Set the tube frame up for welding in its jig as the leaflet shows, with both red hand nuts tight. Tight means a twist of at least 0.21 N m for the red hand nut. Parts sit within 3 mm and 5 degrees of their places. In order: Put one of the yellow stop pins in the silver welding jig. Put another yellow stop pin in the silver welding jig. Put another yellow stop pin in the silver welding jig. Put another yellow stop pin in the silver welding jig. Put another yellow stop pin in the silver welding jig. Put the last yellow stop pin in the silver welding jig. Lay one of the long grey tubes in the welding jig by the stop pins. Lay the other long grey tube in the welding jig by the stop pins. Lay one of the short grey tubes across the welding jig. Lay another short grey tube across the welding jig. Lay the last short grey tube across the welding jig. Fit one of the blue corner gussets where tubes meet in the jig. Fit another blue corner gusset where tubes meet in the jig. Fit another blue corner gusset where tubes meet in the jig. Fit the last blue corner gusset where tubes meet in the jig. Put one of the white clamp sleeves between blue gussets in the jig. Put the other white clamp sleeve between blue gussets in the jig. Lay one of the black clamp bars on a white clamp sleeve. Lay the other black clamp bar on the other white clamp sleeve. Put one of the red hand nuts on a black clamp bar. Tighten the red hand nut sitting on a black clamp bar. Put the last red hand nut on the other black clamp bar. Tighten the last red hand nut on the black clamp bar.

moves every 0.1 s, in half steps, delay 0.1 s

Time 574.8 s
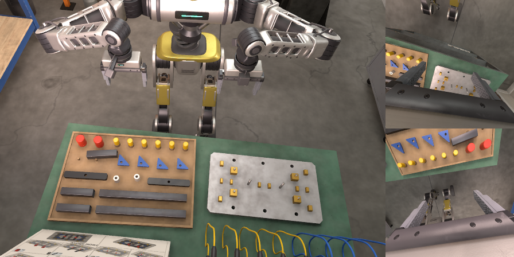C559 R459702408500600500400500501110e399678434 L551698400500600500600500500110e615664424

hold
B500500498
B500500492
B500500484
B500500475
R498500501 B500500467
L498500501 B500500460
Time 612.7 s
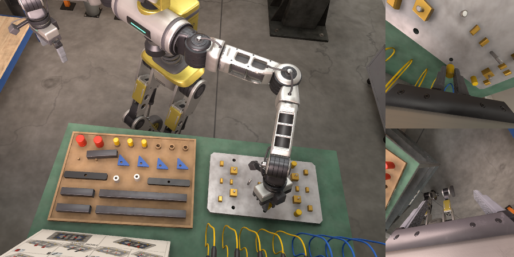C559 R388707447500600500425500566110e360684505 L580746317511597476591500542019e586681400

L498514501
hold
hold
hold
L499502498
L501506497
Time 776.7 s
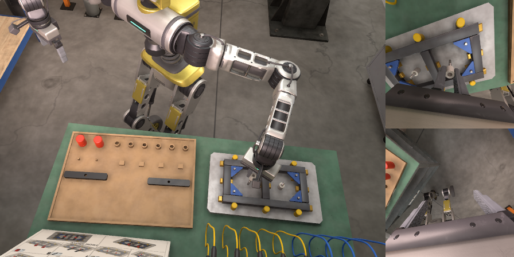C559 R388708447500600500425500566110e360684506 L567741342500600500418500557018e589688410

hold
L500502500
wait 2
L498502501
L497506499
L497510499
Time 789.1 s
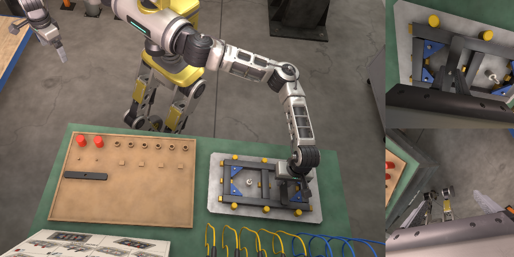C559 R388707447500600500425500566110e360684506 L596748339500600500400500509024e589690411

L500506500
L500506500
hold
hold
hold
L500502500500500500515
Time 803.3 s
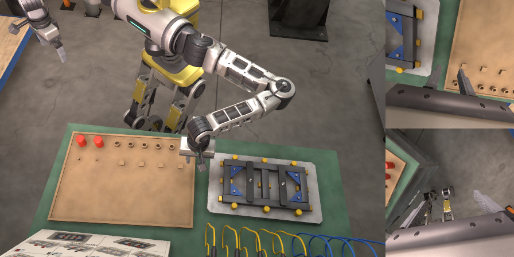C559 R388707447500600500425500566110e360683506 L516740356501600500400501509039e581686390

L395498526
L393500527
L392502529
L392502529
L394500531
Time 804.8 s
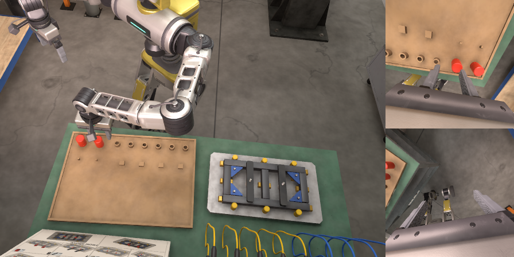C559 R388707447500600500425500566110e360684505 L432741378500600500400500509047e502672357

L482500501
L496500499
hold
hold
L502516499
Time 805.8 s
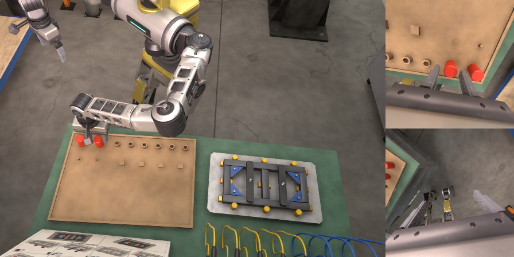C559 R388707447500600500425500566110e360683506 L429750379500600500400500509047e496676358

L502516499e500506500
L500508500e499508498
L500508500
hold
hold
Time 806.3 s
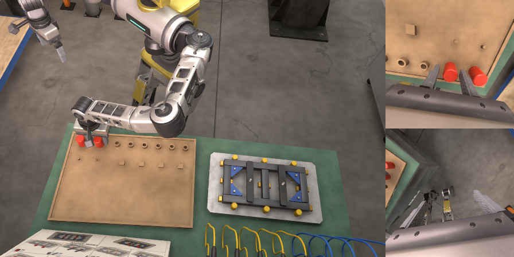C559 R388707447500600500425500567110e360683506 L429754379500600500400500509047e495678358

L500498500500500500460
L500498500500500500460
L500500500500500500460
L500500500500500500490
L500500500500500500490
L500500500500500500490
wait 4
L500482500
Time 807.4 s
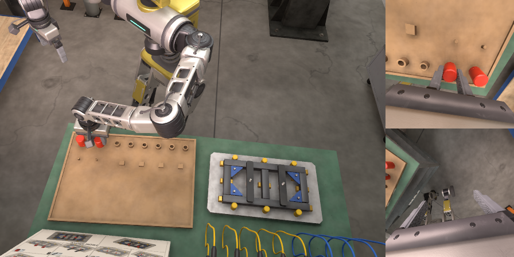C559 R388707447500600500425500566110e360683506 L429754379500600500400500509030e495678358

L502462499
L508440498
L518428497500498500500
L548432492500488500500
L578448482499476498500
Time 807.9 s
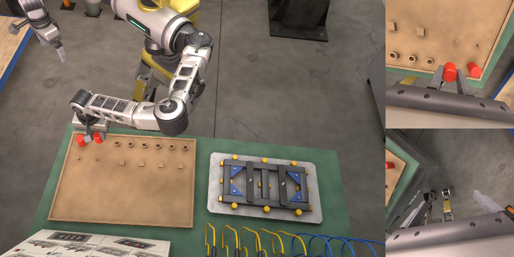C559 R388707447500600500425500566110e360683506 L431742379499600500400499508030e499672357

L599472476502470499500
L607490473502470499500
L607498473499472498500
L605498474499472498500e609504514
L605498474499472498500e614508523
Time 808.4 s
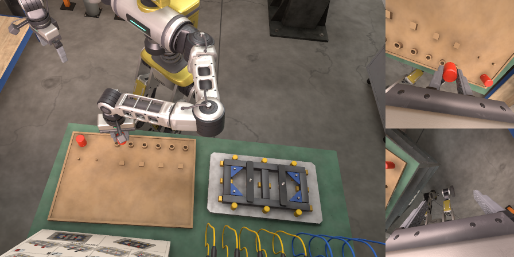C559 R388707447500600500425500566110e360683506 L456735372499600500401499484030e526670356

L607498475500472500500e616514535
L607500475502472499500
L606498476501470497500
L604498478499470498500
L604496478499472498500
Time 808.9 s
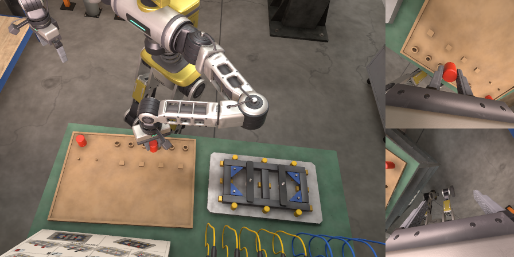C559 R388707447500600500425500566110e360683506 L484734365500600500409500458030e557674366

L606496478500472500500
L604498476500472500500
L604498476499472498500e561536582
L604498476499472498500e550538581
L606498476499472498500
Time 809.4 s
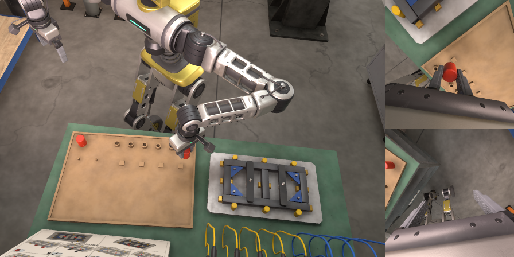C559 R388708447500600500425500566110e360683506 L515733359499600500425499434030e582685392

L610496476501472497500
L610496476501472497500
L607498475500470500500
L605498474500470500500
L605498474499472498500
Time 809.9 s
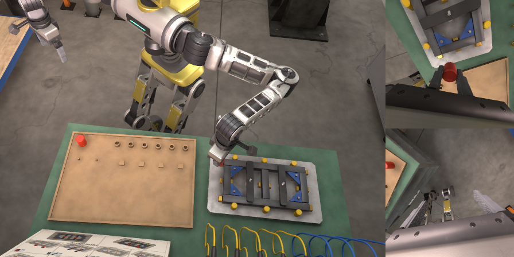C559 R388707447500600500425500566110e360683506 L544733352499600500445500416030e589689409

L604498476499472498500
L604498476499472498500
L603498474499472498500
L602498471497472499500e501500502
L602500471500474500500e498502494
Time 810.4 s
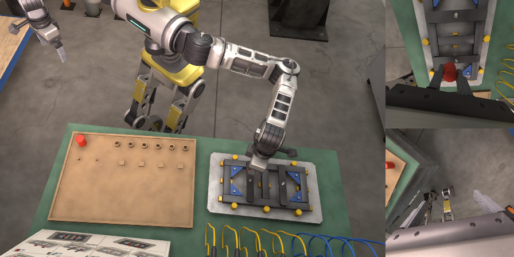C559 R388707447500600500425500566110e360683506 L569732346500600501466500406030e590688414

L602504473500476500500e497496484
L589510477499476498500e497494484
L570514483499478498500e496498489
L540516488499486498500
L517518493
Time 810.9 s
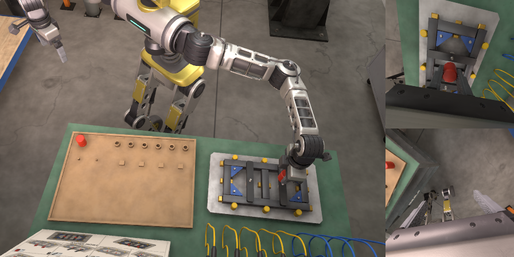C559 R388707447500600500425500566110e360683506 L594734340499600501489501401030e589687411

L503516497
L499512498
hold
hold
L500500500
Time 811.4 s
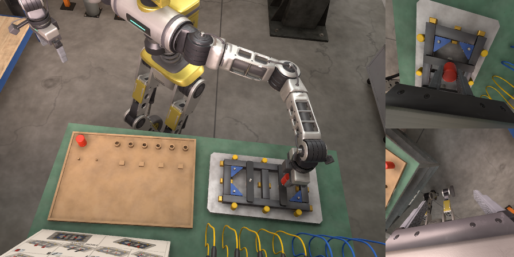C559 R388707447500600500425500566110e360683506 L596738338500600500491500400030e589688410

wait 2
L499504503
L499508503
L501508502498500501500
L500508500
L500508500
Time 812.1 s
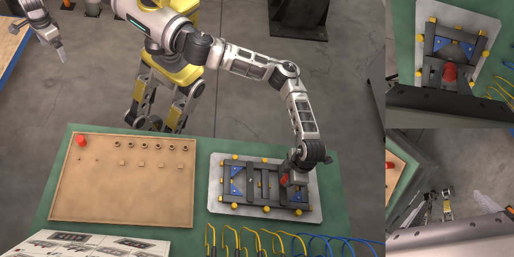C559 R388707447500600500425500566110e360683506 L596739339500600500491500400030e589688411

L500506500
L500508500
L500508500
L500500500
L501500502
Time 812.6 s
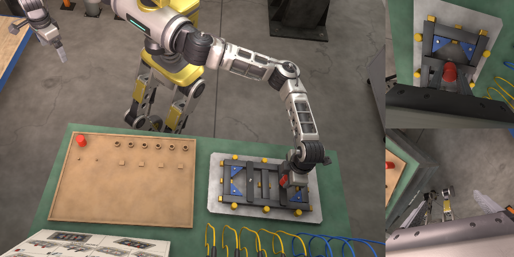C559 R388707447500600500425500566110e360683506 L596741339500600500491500400031e589688411

hold
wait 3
L501500502500506500500
L501500502500542500500
L501500502500582500500e501496502
L503500501500602500500
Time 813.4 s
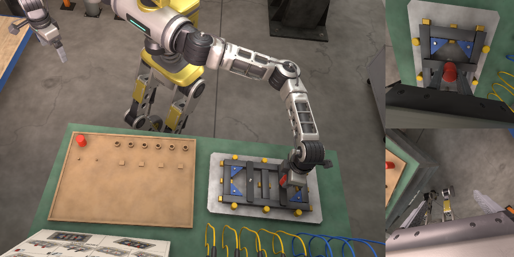C559 R388707447500600500425500566110e360683506 L596741339499600500462499408031e589687411

L503500501499606498500e501498502
L503500501499606498500
L503500501499606498500
L503500501499606498500e501496502
L503500501499606498500
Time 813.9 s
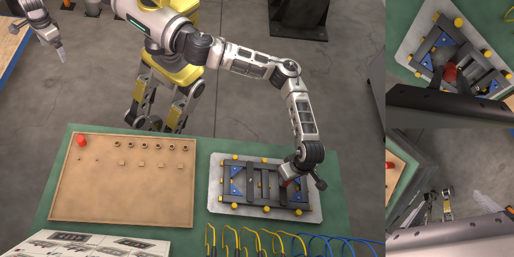C559 R388707447500600500425500566110e360683506 L596741339500600500404500471031e590686411

L503500501499606498500e501498502
L503500501497606499500
L503500501498606501500e501498504
L503500501498606501500
L503500501498606501500e501502502
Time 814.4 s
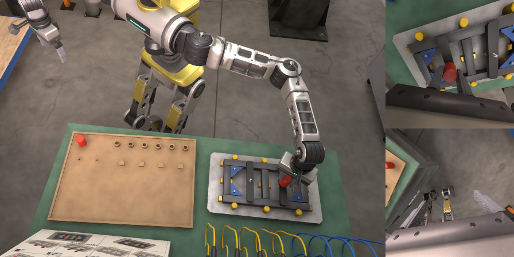C559 R388708447500600500425500566110e360683506 L596741339500600500429500570031e590685411

L501500502498606501500
L501500502498606501500
L501500502498606501500e501498504
L501500502498606501500
L501498502498606501500e501500504
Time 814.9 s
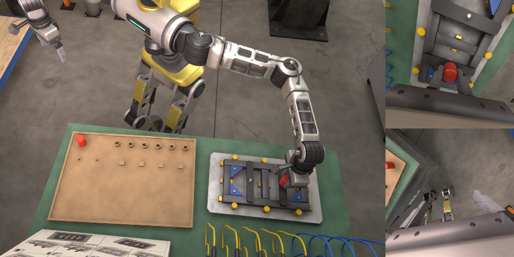C559 R388707446500600500425500566110e360683506 L596741339500600500519500598030e590684411

L501498502498606501500
L501498502498604501500e501500504
L501498502498604501500
L501498502500598500500e501498502
L501498504500564500500
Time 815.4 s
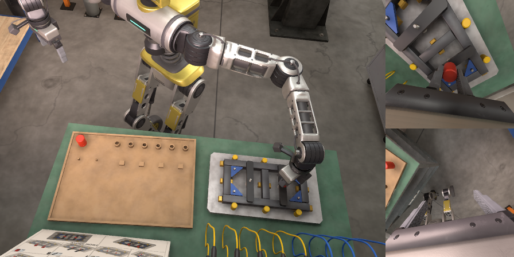C559 R388708447500600500425500566110e360683506 L596741339500600500591500542030e590683411

hold
hold
hold
L500498500500500500500
hold
hold
hold
L500500500
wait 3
L500500500500500500514
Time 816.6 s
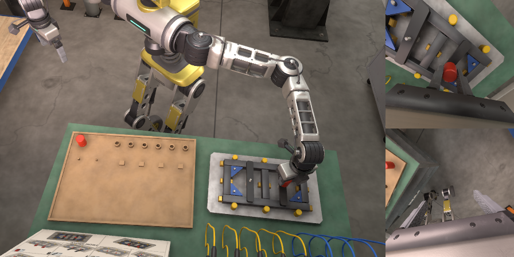C559 R388707447500600500425500566110e360683506 L596741339500600500595500531030e590683411

L500500500500500500511
hold
hold
L500500500500490500500
L501500502500450500500
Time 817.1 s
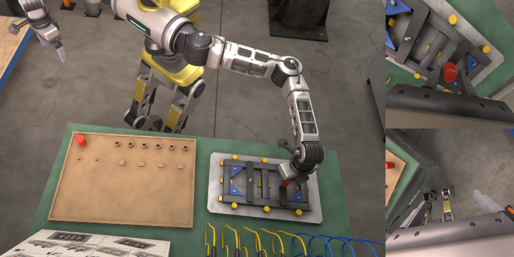C559 R388707447500600500425500566110e360683506 L596741339500600500595500531041e590683410

L501500502499412503500e501506502
L501500502498394501500
L502500499500392500500
L500500500500392500500e500500500
L500498500500390500500
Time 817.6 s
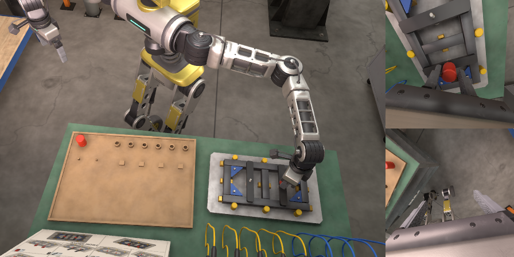C559 R388707447500600500425500566110e360683506 L596741339500600500549500587041e590683411

L500498500501390502500e499508498
L500498500501392502500
L499500498500392500500e499504498
L499500498500390500500
L498500501500390500500e500504500
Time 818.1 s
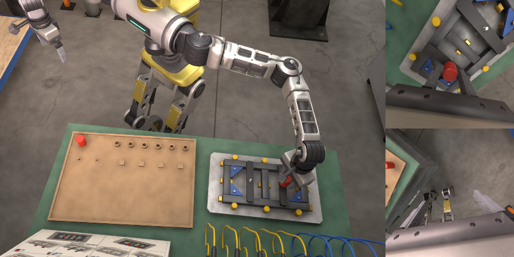C559 R388707447500600500425500566110e360683506 L596741339500600500452500588041e590684411

L501500502500392500500
L500502500500392500500e500504500
L500502500500390500500
L500500500500392500500e499508498
L500500500500392500500
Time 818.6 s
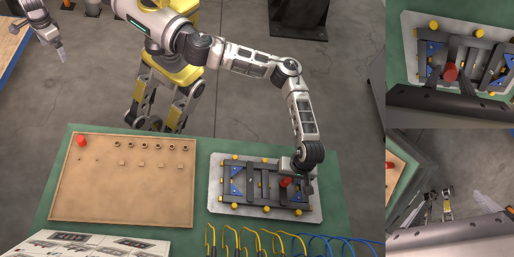C559 R388707447500600500425500566110e360683506 L596741339500600500400500496041e590685411

L500500500500390500500e499506504
L501502502500390500500
L501500502500392500500e500506500
L500500500500392500500
L500500500500392500500e499506498
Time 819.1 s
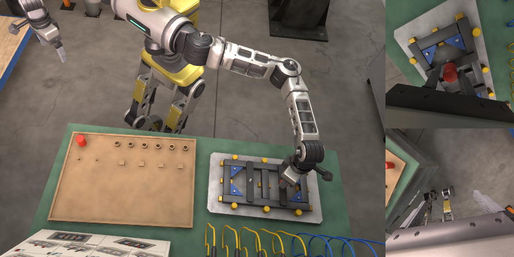C559 R388707447500600500425500566110e360683506 L596741339500600500441500419041e590686411

L500500500501390502500
L500500500501390502500e499504498
L500500500500392500500
L500500500500392500500e499508498
L500500500500402500500
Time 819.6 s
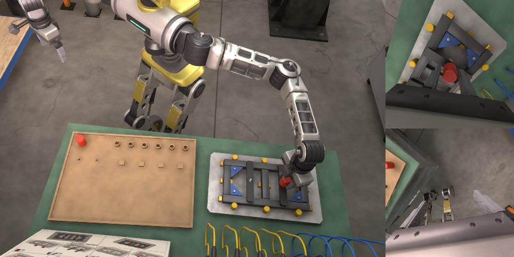C559 R388707447500600500425500566110e360683506 L596741339500600499546500411041e590687411

L500500500500440500500
L500500500500478500500
hold
hold
L500500500500502500460
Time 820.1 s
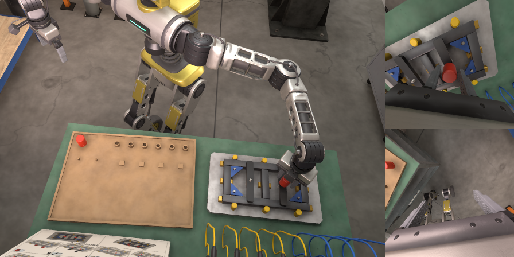C559 R388707447500600500425500566110e360683506 L596741339500600499575500434041e590687411

hold
hold
hold
L500500500500510500500
L500500500500548500500e499504498
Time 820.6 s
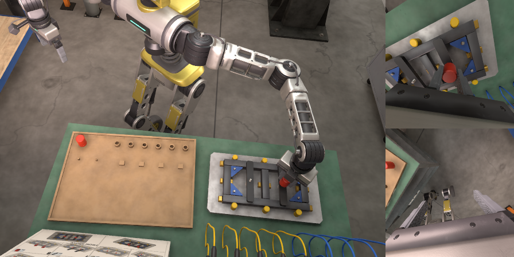C559 R388707447500600500425500566110e360683506 L596741339500600499574500433030e590687411

L500500500500588500500
L500500500500606500500
L498500501500608500500e500498500
L498500501500608500500
L498500501500610500500
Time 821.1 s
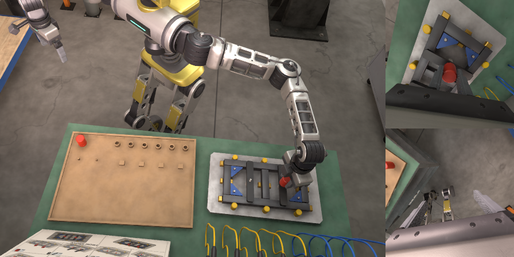C559 R388707447500600500425500566110e360683506 L596741339500600499501499400030e590687411

L499500503499610498500e501496497
L499500503499610498500
L499500503499608498500e501502502
L499500503499608498500
L499500503499610498500
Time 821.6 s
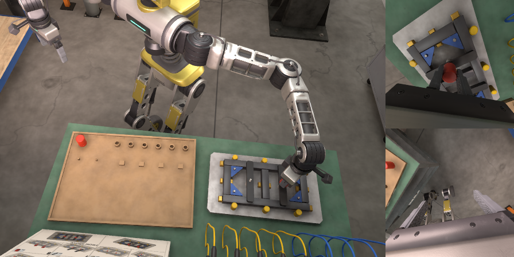C559 R388707447500600500425500566110e360683506 L596741338499600500422500438030e590686411

L499500503499610498500e501496504
L499500504499610498500
L501498504497610499500e502500506
L501498504498608501500
L501500504498608501500e501500504
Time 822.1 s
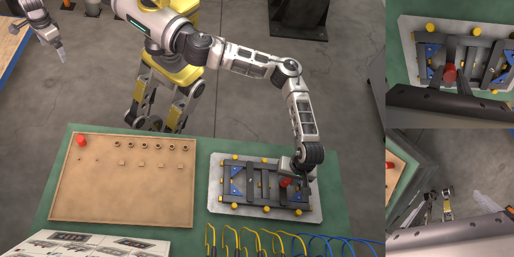C559 R388707446500600500425500566110e360683506 L596741339500600500406500533030e590684410

L503500503498608501500
L503500503498610501500e501502504
L503500503498610501500
L503500503498608501500e501502504
L503500501498608501500
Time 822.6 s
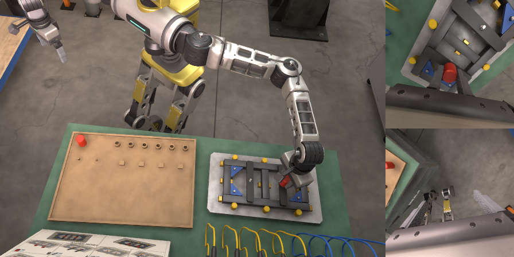C559 R388708447500600500425500566110e360683506 L596741339500600500478500598030e590684410

L503500501498608501500
L503500501498608501500e501500504
L503500501498610501500
L503500501498610501500e501500504
L502500499498598501500
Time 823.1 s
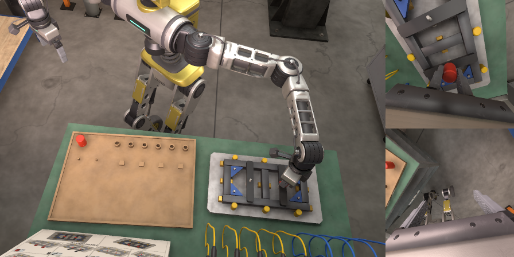C559 R388708447500600500425500566110e360683506 L596741339500600500570500571030e590683411

L502500499500560500500
hold
hold
L502500499498500501515
L502500499498500501511
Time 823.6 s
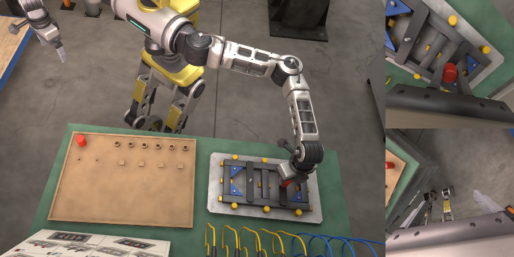C559 R388707447500600500425500566110e360683506 L596741339500600500595500531030e590682411

hold
hold
hold
L498500501501472502500e499508498
L498500501501428502500
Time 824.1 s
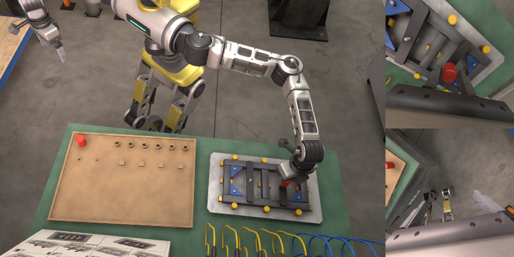C559 R388707447500600500425500566110e360683506 L596741339500600499592501538041e590683411

L500500500500400500500e500504500
L502500499502392499500
L502500499500390500500e499506498
L500500500500390500500
L498500501500392500500
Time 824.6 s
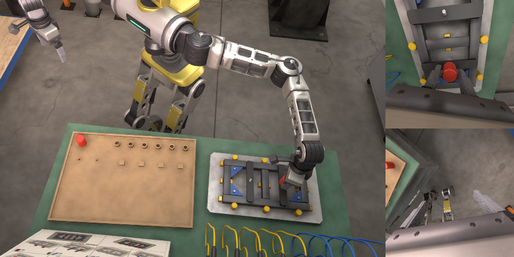C559 R388707447500600500425500566110e360683506 L596741339500600500520500598041e590684411

L500500500500392500500e500502500
L500500500500392500500
L500500500501390502500e499506498
L500498500500390500500
L500500500500392500500e499506504
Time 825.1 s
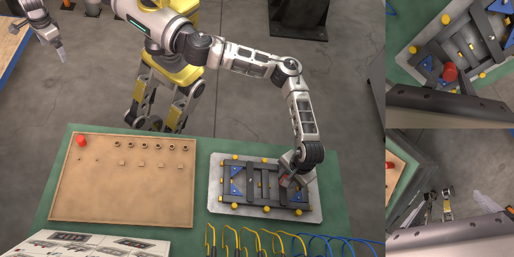C559 R388707447500600500425500566110e360683506 L596741339500600500435500576041e590684411

L500500500500392500500
L500500500500392500500e500504500
L500500500500392500500
L499500498500390500500e499504498
L500500500500390500500
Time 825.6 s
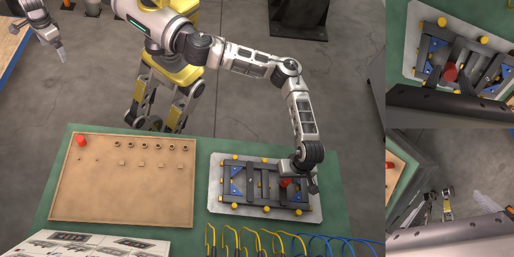C559 R388708447500600500425500566110e360683506 L596741339500600500401500487041e590685411

L500500500500392500500e499508498
L500500500500392500500
L500500500500390500500e499508498
L501500502500390500500
L500500500500392500500
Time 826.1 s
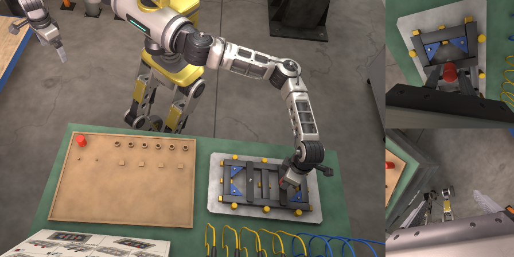C559 R388708447500600500425500566110e360683506 L596741339500600500459500409041e590686411

L502500499500392500500e499504498
L500500500500392500500
L501502502500390500500e499510498
L500500500501392502500
L500500500501420502500
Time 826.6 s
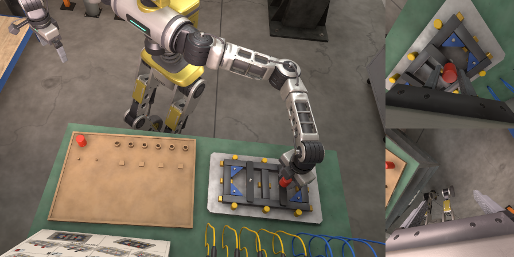C559 R388707447500600500425500566110e360683506 L596741339500600500563500422041e589688411

L500500500500462500500
hold
hold
L500500500500500500460
hold
